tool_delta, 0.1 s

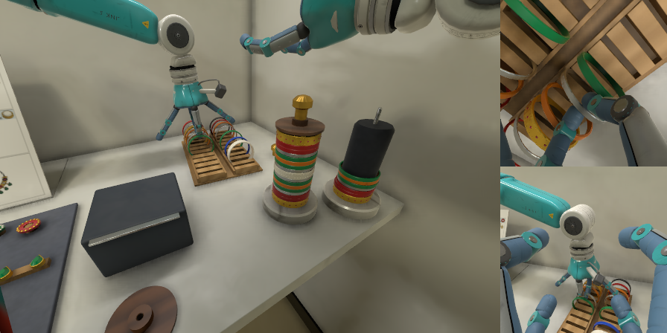R 20 -40 330, -73 0 69, 48 71 51, 78, tips 0 -46 123, 46 0 123, 0 46 123, -45 0 123. L -137 194 489, 8 100 4, 40 0 -91, 2, tips 0 7 124, 96 0 109, 0 -8 124, -96 0 108. Base. Head 34 31. Camera 1065, 0 52 85, 100 0 0

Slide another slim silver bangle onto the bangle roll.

R501500504500500500500t500500500i500500500m500500500r500500500 L500499495500500500498t500496497i497500502m500507495r502500502 B500500500
